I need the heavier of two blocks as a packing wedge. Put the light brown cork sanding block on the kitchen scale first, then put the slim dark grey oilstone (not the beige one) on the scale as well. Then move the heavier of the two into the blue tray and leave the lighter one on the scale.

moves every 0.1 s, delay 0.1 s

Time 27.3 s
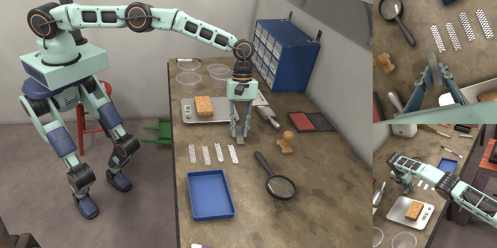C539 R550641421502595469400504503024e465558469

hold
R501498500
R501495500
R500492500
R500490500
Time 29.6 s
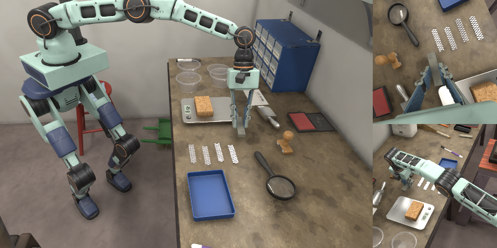C539 R549632425503595468400504503024e464548473

R494498519500498501500
R494499523500498501500
R494499524500498501500
R493499524500498501500
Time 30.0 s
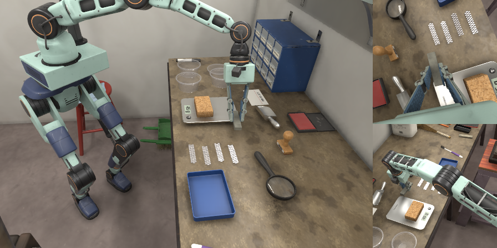C539 R547631433503595468400503500024e463539479

R493499525501497501500
R493499525500497501500
R493500525500498502500
R493500526500498502500
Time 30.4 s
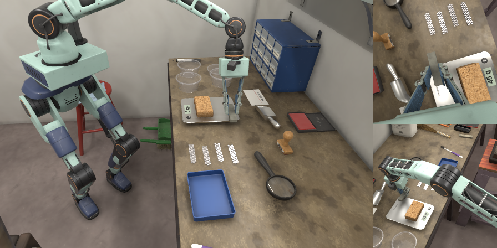C539 R544631444503595468400502496024e461533486

R493500524500498501500
R494500522500498501500
R495503520501498501500
R496505517
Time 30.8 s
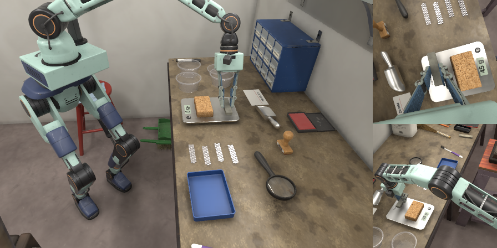C539 R541631454502595468400500493024e460530492

R496508512
R498510506
R499510502
R500508501
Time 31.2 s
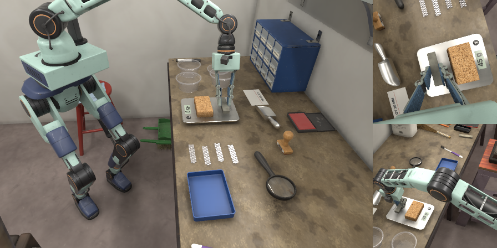C539 R540635459502595469400500493024e460530494

R500505501
hold
R499501500
hold
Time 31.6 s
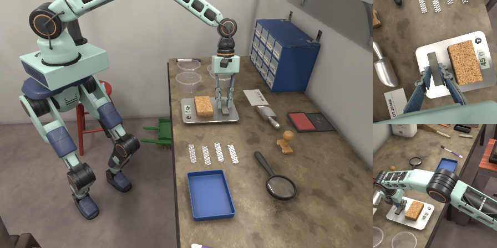C539 R540637459502595469400500493024e460531494

R500500500
R500500500500500500500
R500500500
R500500500500500500518
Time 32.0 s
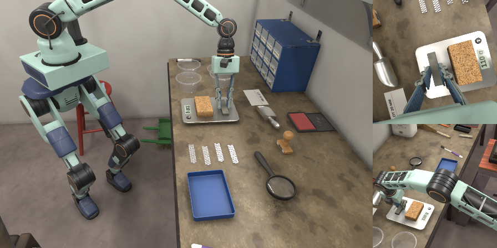C539 R540637459502595469400500493024e460531494

hold
hold
hold
hold
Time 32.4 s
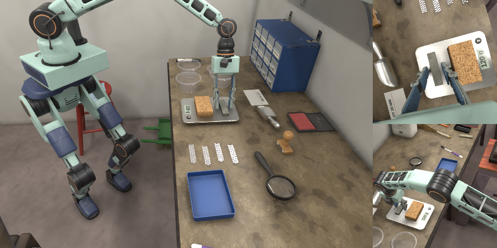C539 R540637459502595469400500493042e460531494

R500498500
R500495501
R500492501
R500490501
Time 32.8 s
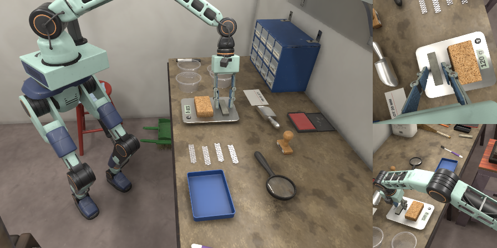C539 R540635459502595469400500493042e460530494

R500491500
R500493500
hold
hold
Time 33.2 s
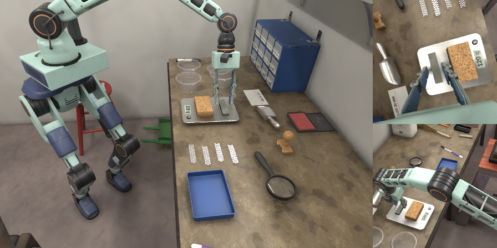C539 R540632459502595469400500493042e459528494

hold
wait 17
R500501500
R500503500
R500506500
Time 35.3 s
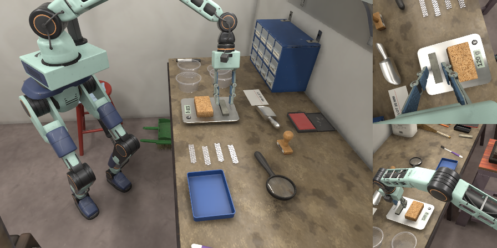C539 R540632459502595469400500493042e459529494

R500507500
R500507500
R500507499
R500506499
